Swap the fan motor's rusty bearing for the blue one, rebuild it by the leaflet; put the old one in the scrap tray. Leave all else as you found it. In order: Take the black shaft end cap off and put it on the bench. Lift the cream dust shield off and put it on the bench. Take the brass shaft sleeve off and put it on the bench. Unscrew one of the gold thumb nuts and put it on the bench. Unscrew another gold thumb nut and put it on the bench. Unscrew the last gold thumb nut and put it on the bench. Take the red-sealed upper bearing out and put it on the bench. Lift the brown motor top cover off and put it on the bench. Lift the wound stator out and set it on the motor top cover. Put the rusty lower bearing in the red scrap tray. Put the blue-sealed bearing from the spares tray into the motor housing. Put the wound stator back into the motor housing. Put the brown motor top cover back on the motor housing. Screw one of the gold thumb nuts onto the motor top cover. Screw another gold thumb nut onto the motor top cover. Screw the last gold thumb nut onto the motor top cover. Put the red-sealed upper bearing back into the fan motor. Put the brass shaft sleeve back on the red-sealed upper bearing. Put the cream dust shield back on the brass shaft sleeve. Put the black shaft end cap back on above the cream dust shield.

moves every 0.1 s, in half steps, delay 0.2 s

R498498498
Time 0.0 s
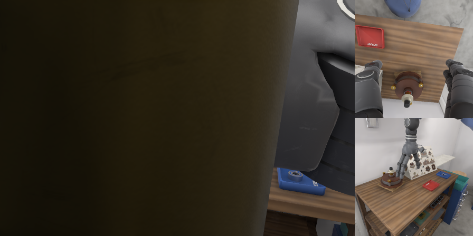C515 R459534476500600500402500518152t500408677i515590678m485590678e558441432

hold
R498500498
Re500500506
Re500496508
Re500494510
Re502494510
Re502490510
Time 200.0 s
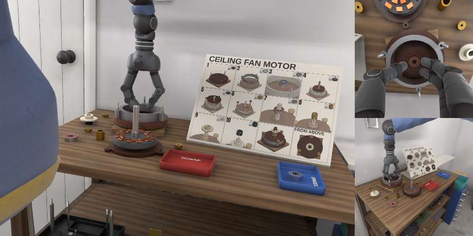C515 R474567528500600500403500523032t500472677i515526678m485527679e534439446

R499504498
R496498498
hold
hold
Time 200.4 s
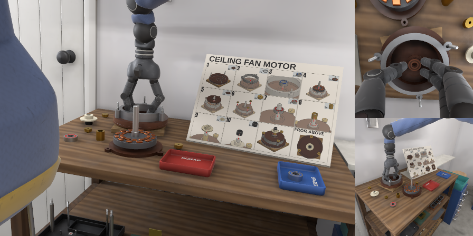C515 R474572528500600500403500523032t500472677i515526678m485527679e533441447

Rt500505500i500495500m500495500
Rm500494500
Rt500505500i500494500m500494500
Rt500505500i500494500m500494500
Rt500505500i500494500m500494500
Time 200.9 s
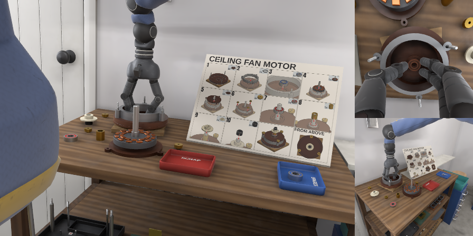C515 R474572528500600500403500523024t500476677i515522678m485523679e533441447

Rt500505500i500494500m500494500
Rt500505500i500494500m500494500
Rt500505500i500499500m500498500
Rt500505500m500499499
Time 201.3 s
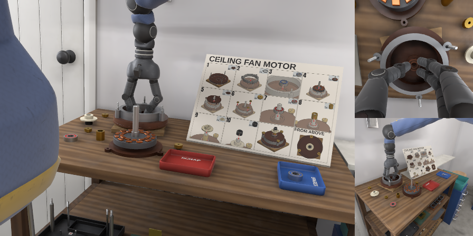C515 R474572528500600500403500523012t500482677i515516679m485517679e533441447

Rt500502500i500500499
R499500498t500503498i500494498m500494498
Rt500506497i500491497m500490497
R497498499t500509495i500489496m500488496
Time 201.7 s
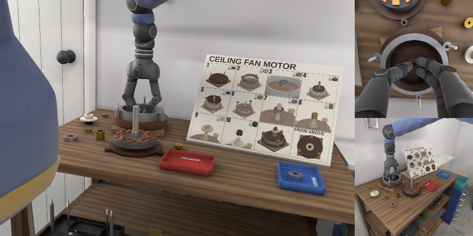C515 R474572528500600500403500523009t500485677i515517679m485517679e533441447

Rt500510496
hold
hold
hold
hold
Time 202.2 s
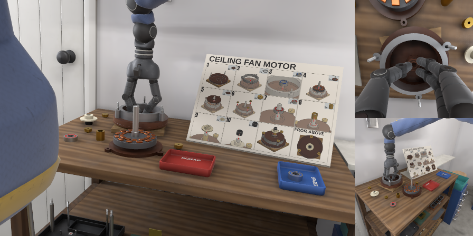C515 R473572528500600500403500523009t500485677i515516679m485516679e533442447

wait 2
R499494498
R499490498
R499486498
R499480498
R499460498
R498440497
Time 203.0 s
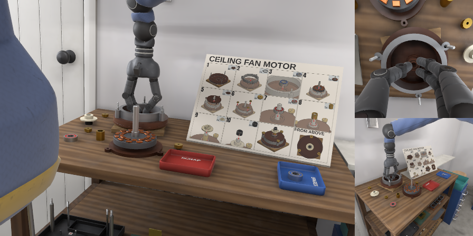C515 R474570528500600500403500523009t500484677i515515679m485516679e534441447

R499432491
R504438484500502500500e510466485
R516462460e528474476
R527482440
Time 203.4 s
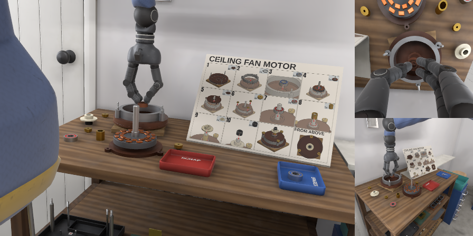C515 R474558527500600501403500523009t500484677i515515679m485515679e535435444

R535492426500502500500
R537492422
R536494420
R535494418497502499500e555492456
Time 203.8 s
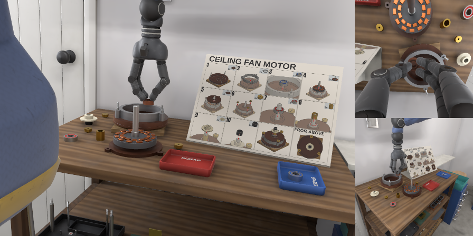C515 R482554511500600502403500525009t500484677i515515678m485515679e550429434

R536494420e554492454
R536494420e556496450
R537498422e556502450
R537504422e554506449
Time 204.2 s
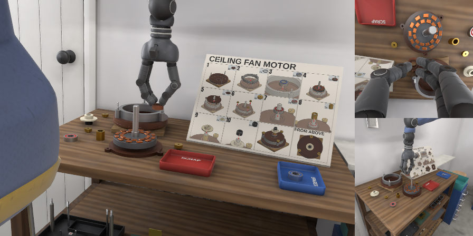C515 R490554493500600501403500526009t500484677i515515678m485515679e563427422

R536512423497502499500e553514452
R534520424e550518454
R534524424e548518452
R534526424500502500500e550520447
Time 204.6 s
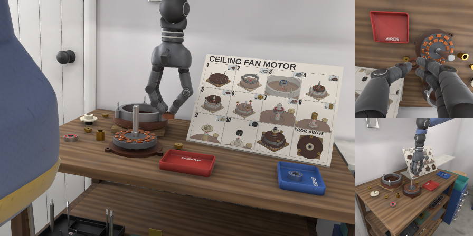C515 R498556479500600501404500527009t500484677i515515678m485515679e572428414

R534524424e549520445
R536524423
R531522430
R527518440497502499500
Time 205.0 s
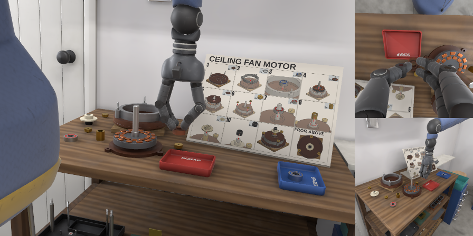C515 R507563460500600501404500528009t500484677i515515678m485515679e585433399

R518512459
R509506476
hold
R498498497
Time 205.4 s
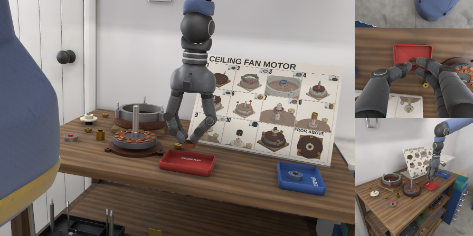C515 R512566451500600501404500528009t500484677i515515678m485515679e590436393

hold
hold
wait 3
R499520503500498500500e502512503
R499542505500494500500e502522511
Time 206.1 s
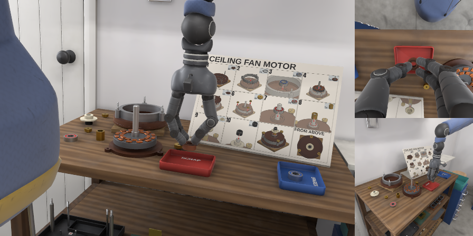C515 R512567450500600500404500528009t500484677i515515678m485515679e590436392

R499546505500492500500
R498536504502494499500
R497524499
R498512497
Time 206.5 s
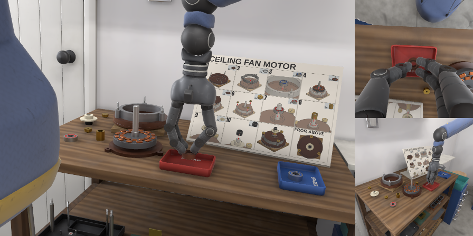C515 R512574451500600500403500525009t500484677i515515678m485515679e590439395

hold
R497498499
hold
hold
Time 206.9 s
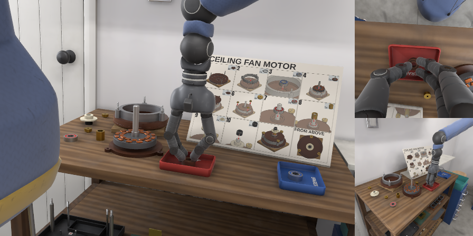C515 R512578451500600501403500524009t500484677i515515678m485515679e590442396

Rt500509496i500492497m500492497
Rt500500498i500500498m500499498
Rt500491499i500509499m500508499
Rt500488500i500512500m500511500
Rm500511501
Rm500506500
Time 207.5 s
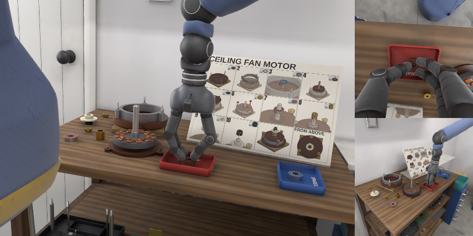C515 R512578451500600501403500524016t500480676i515518677m485518678e590442396

hold
hold
R501488497500506500500
R510472497500518500500
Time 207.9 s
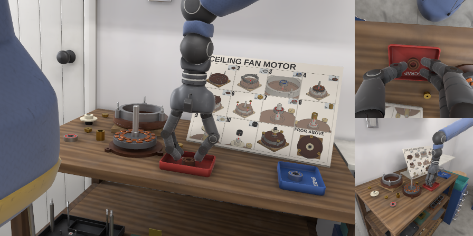C515 R512578451500600501403500524032t500472677i515526678m485526678e590442396

R533464492500532500500
R562468486500546500500e536494432
R583478483500552500500e545500415
R595484483500554500500e544512411
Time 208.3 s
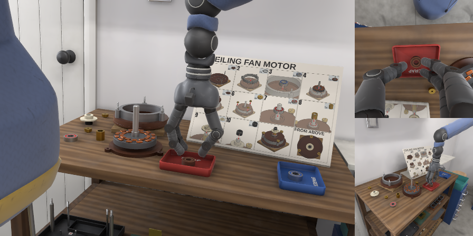C515 R516573451500600501407500537032t500472677i515526678m485527678e592441391

R598488481500554500500e540516411
R598490481499554498500e536518416
R599488483499554498500e531518419
R600488480499554498500e528518418
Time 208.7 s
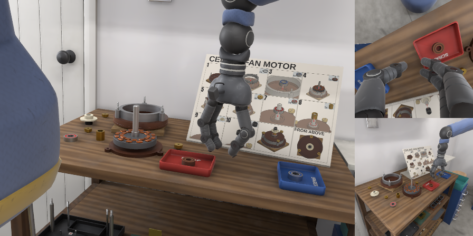C515 R536570447499600501429499571032t500472677i515526678m485527678e601442372

R600488480499554498500e524520423
R598490481499554498500e518520433
R588492483499552498500e515518442
R577492484501554497500e511518452
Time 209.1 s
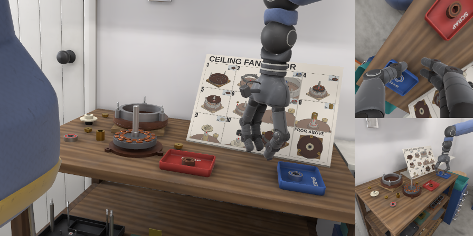C515 R562568442499600500469500595032t500472677i515526678m485527678e609447350

R557492490501554497500e507514465
R531492493499554498500e505508481
R514494496499540498500
R503496498501518497500
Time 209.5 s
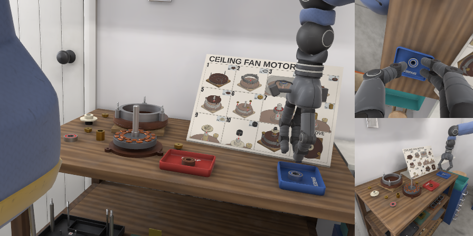C515 R576567440499600500505500600032t500472677i515526678m485527678e610449342

hold
hold
hold
hold
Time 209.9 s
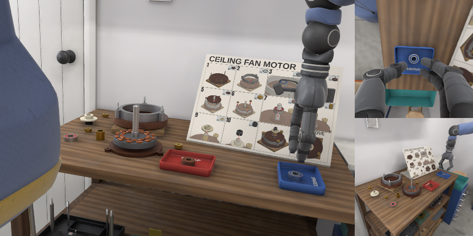C515 R578567439500600500524500597032t500472677i515526678m485527678e610450341

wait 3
R495520499500496500500
R493542497500494500500
R495544496500494500500
R497534499500494500500
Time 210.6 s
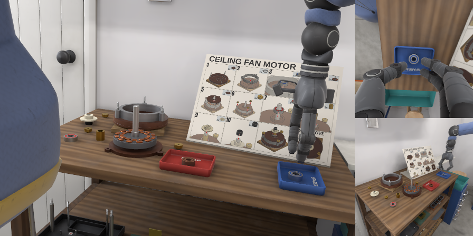C515 R578570439500600500522500598032t500472677i515526678m485527678e610451343

R497522499
R497512499
R496504498
hold
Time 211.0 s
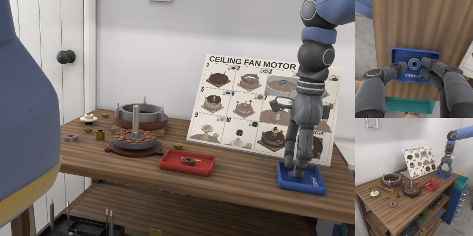C515 R578577439500600499519500598032t500472677i515526678m485527678e611453344

hold
hold
Rt500505500i500495500m500495500
hold
Rt500505500i500495500
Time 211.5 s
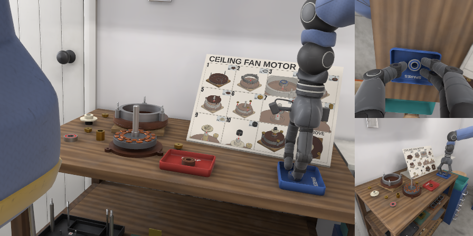C515 R577578439500600500519500598032t500472677i515526678m485527678e611454344

Rt500505500i500495500m500495500
Rt500505500i500495500m500495500
Rt500505500i500495500
Rt500505500i500495500m500495500
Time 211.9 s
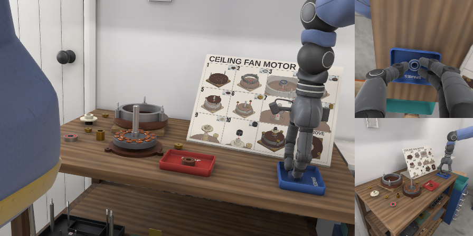C515 R577578439500600500519500598019t500479677i515520678m485521678e611454344

Rt500505500i500495500m500501500
Rt500505500i500500499m500501500
Rt500505500
Rt500505500
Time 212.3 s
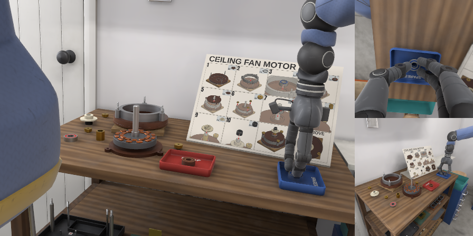C515 R577578439500600500519500598010t500484677i515516679m485518678e611453344

Rt500502499i500497499m500498499
Rt500504497i500494498m500494498
Rt500507496i500491498m500491497
Rt500509496i500491497m500491497
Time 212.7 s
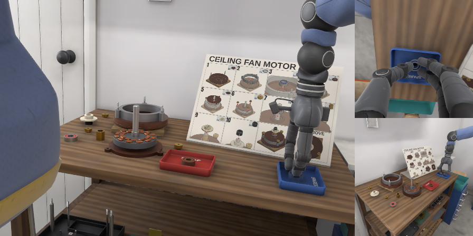C515 R578578439500600500519500598009t500486676i515517678m485519678e611453344

hold
R497496499i500491497
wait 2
R497486499500496500500
R497474499500492500500
R496454500500484500500
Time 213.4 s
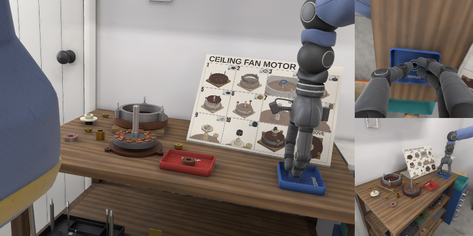C515 R578577439500600500518500598009t500486676i515517678m485519678e611453344

R489440504500478500500
R470450520500476500500
R451472539500474500500e486472555
R437482551499474498500
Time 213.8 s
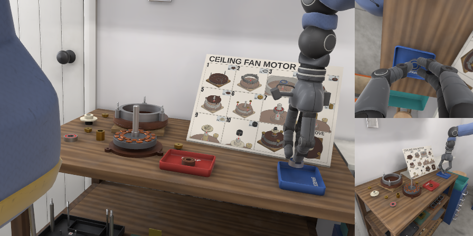C515 R575567441500600501503499600009t500486677i515517678m485519678e610450344

R432482557499476498500
R429484556500476500500
R431482555501474502500e474480574
R430484554501474502500e469476577
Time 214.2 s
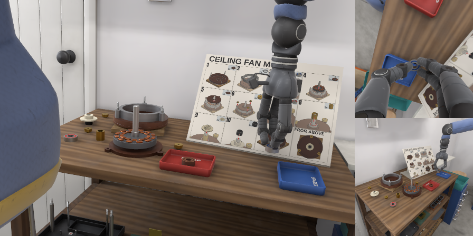C515 R563565452501600500486500599009t500486677i515517678m485519678e606445358

R429484556500476500500
R427484557500476500500
R429484556501476502500
R429482556503474501500e462486569
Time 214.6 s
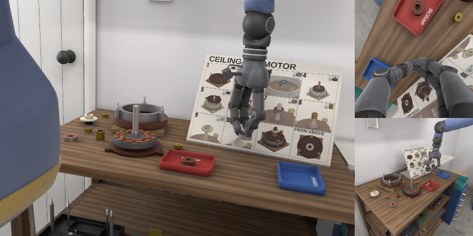C515 R547562465501600499467501594009t500486677i515517678m485519678e599439376

R427480557502474499500e457482572
R428482555500476500500e457484568
R428484555501476502500e452488568
R432484557501476502500
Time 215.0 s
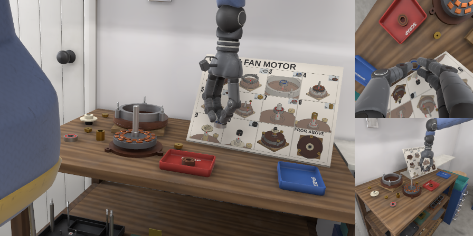C515 R532558478501600500449500586009t500486677i515517678m485519678e590435392

R432484557500474500500
R430482558502474499500
R429482556503476501500e444492562
R431482555503476501500e442488558
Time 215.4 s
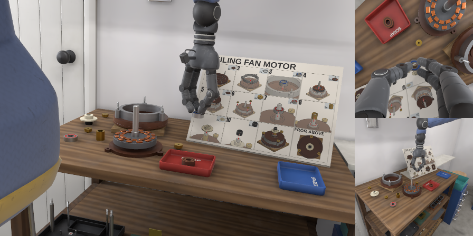C515 R515555492500600500432500573009t500486677i515517678m485519678e576432411

R430484558502474499500e437488558
R431486555500474500500
R431488555500476500500
R429490556503476501500
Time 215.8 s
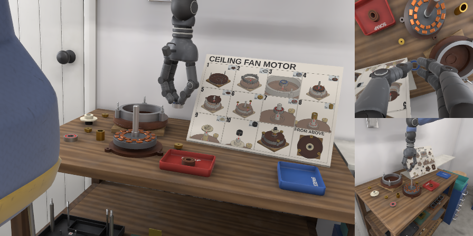C515 R500552505500600500419500558009t500486677i515517678m485519678e561429424

R429494556503474501500e430500554
R429498556502474499500e423502555
R429502556502476499500e424508552
R436514552501476502500e431518548
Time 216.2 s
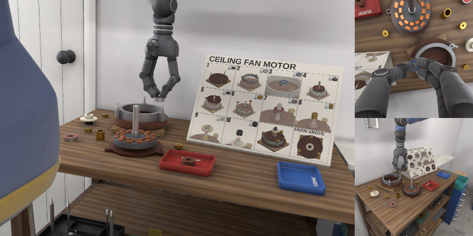C515 R487552517500600500410500544009t500486677i515517678m485519678e550428433

R447528543501476502500e441526542
R469546526502482499500e463536531
R486554508502490499500e483536519
R497544499503496501500
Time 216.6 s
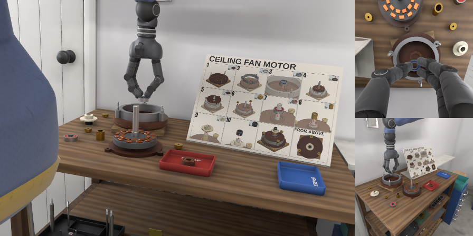C515 R474557528500600499404500527009t500486677i515517678m485519678e535430443

R498524497
R498508497
hold
hold
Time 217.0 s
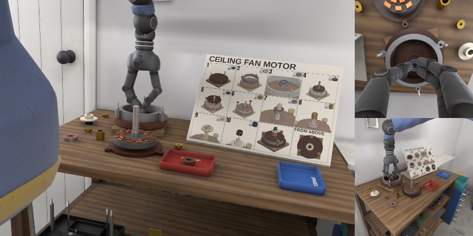C515 R473565528500600500403500524009t500486677i515517678m485519678e533436446

hold
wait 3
R498508497
R497520495
R499518494
